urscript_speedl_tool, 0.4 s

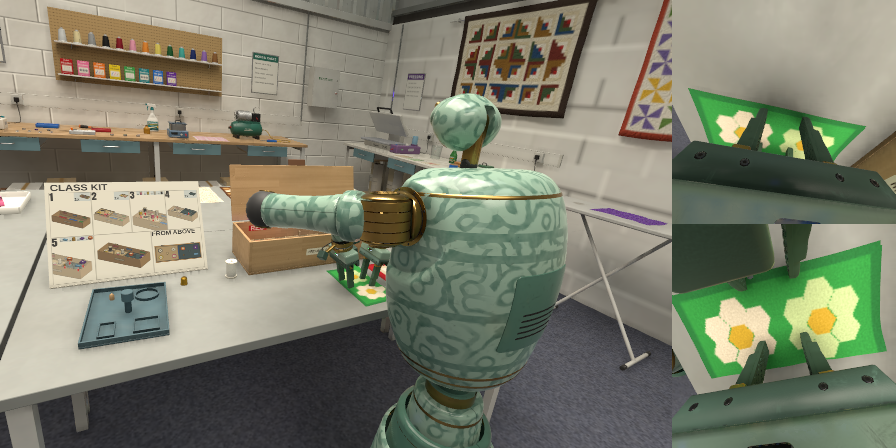R 166 553 1132, -14 99 -8, -50 0 87, 45. L 91 544 1088, 20 97 11, -50 0 87, 46. Base. Camera 1368, 3 31 95, 99 -10 0

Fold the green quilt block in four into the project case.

speedl(in_tool([-0.016, 0.000, 0.000, 0.00, 0.00, 0.00]), a=5) # right
rq_move(150) # right
speedl(in_tool([0.000, 0.000, 0.000, 0.00, 0.00, 0.00]), a=5) # left
rq_move(149) # left
set_base([0.000, 0.000, 0.000])
